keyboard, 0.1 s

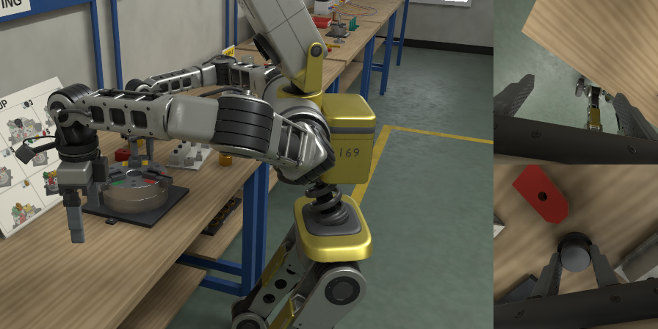R -295 695 1504, 0 100 0, 74 0 67, 39. L -273 508 845, 0 100 0, -4 0 100, 110. Base. Camera 725, 1 43 90, 100 -2 0

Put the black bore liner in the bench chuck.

R> r8 x10
